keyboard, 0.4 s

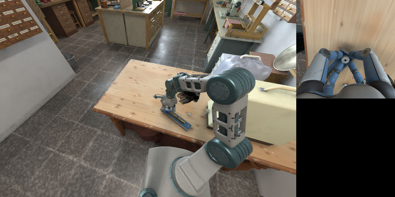R 144 677 427, 1 100 0, 78 0 63, 31, tips 0 -25 158, 25 0 157, 0 25 158, -22 0 157. Camera 726, 0 79 61, 100 0 0

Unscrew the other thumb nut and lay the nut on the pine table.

> e48 x1 ring -2 0 0
